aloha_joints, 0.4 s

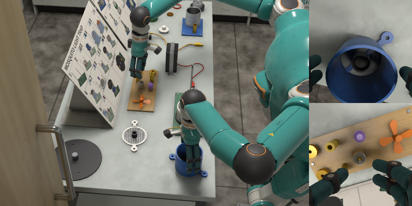R joints 114 51 -84 78 100 -82 -24, 595 -125 89, 2 5 -100, 26 97 5, 33, tips 0 -26 146, 12 24 146, -12 24 146. L joints 102 85 -80 129 -87 78 -8, 400 243 63, 0 0 -100, 25 -97 0, 108, tips 0 63 145, 12 -61 147, -12 -62 146. Torso joints 404. Base. Camera 444 1130 1140, 5 -72 -69, -100 -8 1
[1.788, 1.483, -1.393, 2.254, -1.517, 1.370, -0.138, 0.85, 0.000, 0.063, 0.145, 0.012, -0.061, 0.147, -0.012, -0.062, 0.146, 1.988, 0.890, -1.466, 1.356, 1.750, -1.424, -0.426, 0.26, 0.000, -0.026, 0.146, 0.012, 0.024, 0.146, -0.012, 0.024, 0.146, 0.404, 0.000, 0.000, 0.000]

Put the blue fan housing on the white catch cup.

[1.777, 1.480, -1.397, 2.256, -1.532, 1.360, -0.133, 0.85, 0.000, 0.063, 0.145, 0.012, -0.062, 0.147, -0.012, -0.062, 0.146, 1.988, 0.890, -1.466, 1.356, 1.750, -1.424, -0.426, 0.26, 0.000, -0.026, 0.145, 0.012, 0.025, 0.146, -0.012, 0.025, 0.146, 0.404, 0.000, 0.000, 0.000]
